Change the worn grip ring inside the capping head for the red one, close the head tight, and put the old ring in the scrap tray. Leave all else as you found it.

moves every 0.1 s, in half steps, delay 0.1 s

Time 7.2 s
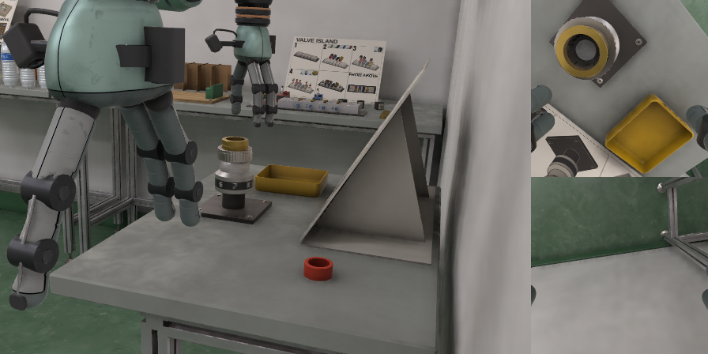C515 R477534335500600500540500592126t500425646i512574647m488574647e407501364 L493539495499600500460500592103t500561646i512441646m488441646e434486548

L491494479500540500500t500496501i500504501m500504501
L490494481500540500500t500498500i500502500m500502500
L490492481500538500500t500494501i500505501m500505501
L490492483500538500500t500499500i500501500m500501500
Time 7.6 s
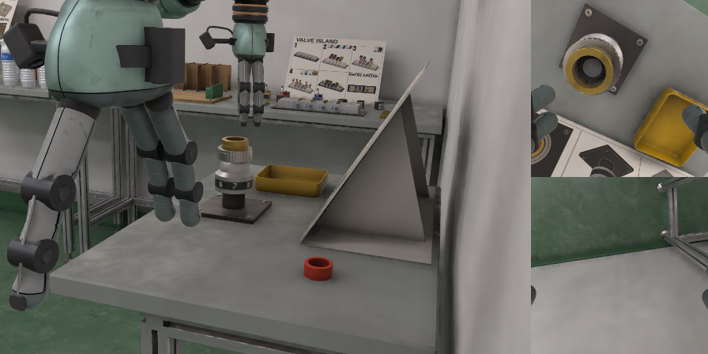C515 R477535335500600500540500592126t500425646i512574647m488574647e407501364 L492538491499600500488500599097t500558646i512443647m488444647e433491543

L492492484500538500500t500495500i500505500m500505500
L492494482500536500500t500501499i500500499m500500499
L493494484500530500500t500497500i500503500m500503500
L493496486500524500500t500502500i500498500m500498500
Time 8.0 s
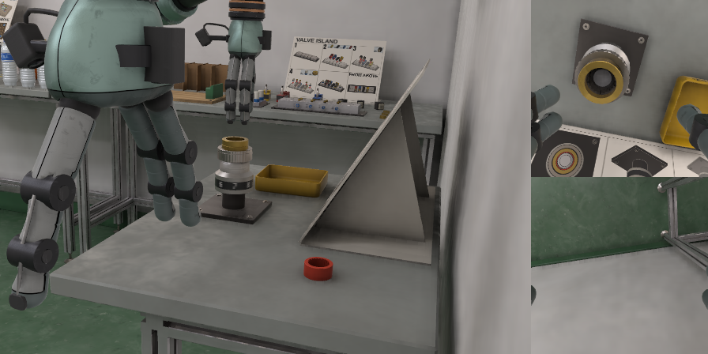C515 R477534335500600500540500592126t500425646i512574647m488574647e407501364 L490537488499600500514500599091t500555646i512446647m488447647e432495538

L496496494501512498500t500502500m500498500
hold
L497498501500500500500
hold
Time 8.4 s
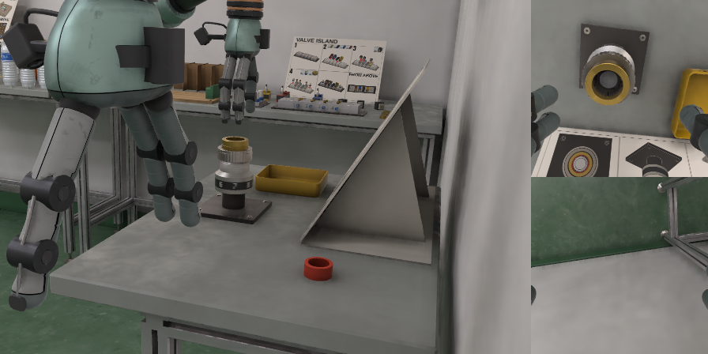C515 R477535335500600500540500592126t500425646i512574647m488574647e407501364 L490537487499600500522500598094t500556646i512445647m488445647e432497536

R498498499 L497498501500502500500
L497500501500508500500
L496500498500516500500
L496502498500526500500
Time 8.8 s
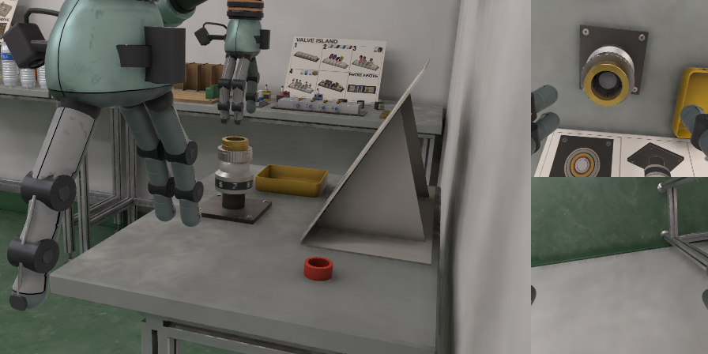C515 R477534335500600500540500592126t500425646i512574647m488574647e407501364 L490537487499600500528500596094t500557646i512445647m488445647e431497536

L496502498500534500500
L496502498500538500500
L494502498500538500500
L494502498500538500500
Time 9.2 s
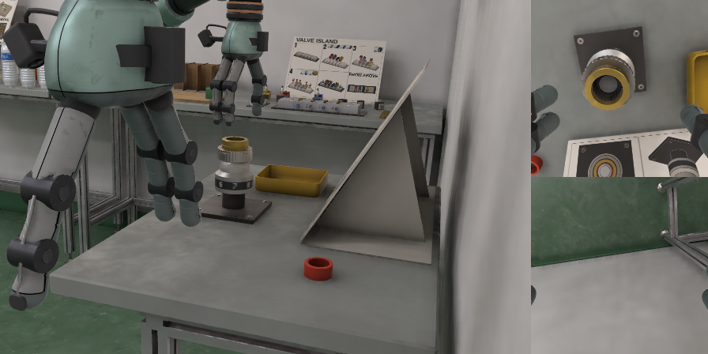C515 R477534335500600500540500592126t500425646i512574647m488574647e407501364 L490538486499600500548500587094t500557646i512445647m488445647e431498535

L494502498500536500500
L496502498500538500500
L496502498500538500500t500499500
L496502498501538498500
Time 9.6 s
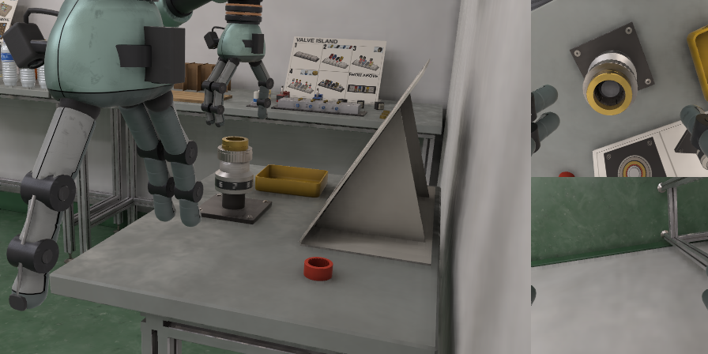C515 R477534335500600500540500592126t500425646i512574647m488574647e407501364 L490538486499600501570500571094t500557646i512445647m488445647e430499534

L496502498501538498500
L494502498498538499500
L494504498500538500500
L496504498500538500500
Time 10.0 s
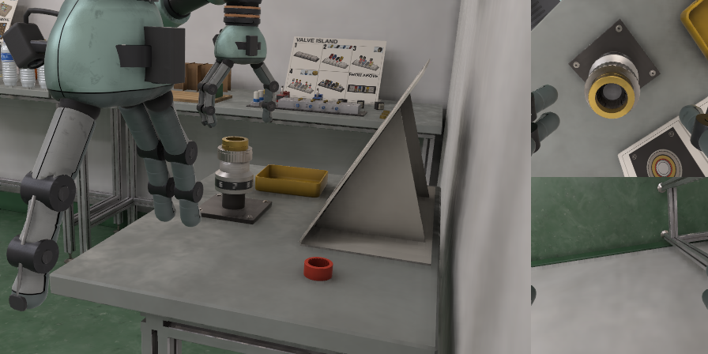C515 R477534334500600500540500592126t500425646i512574647m488574647e407501364 L490539486499600501587500550094t500556646i512445647m488445647e429499533

L496502498500538500500m500501500
L496502498500538500500i500501500
L496502498500538500500
L496502498500538500500
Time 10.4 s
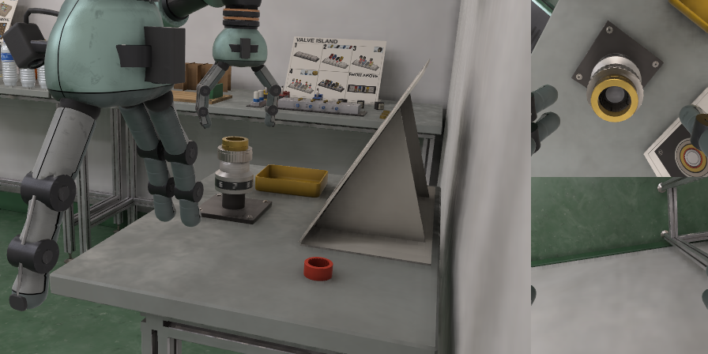C515 R477534335500600500540500592126t500425646i512574647m488574647e407501364 L490540485499600501597500524093t500556646i512445647m488445647e428500532

L496502500500538500500
L494502500500538500500
L494502498500538500500
L497502497498538499500
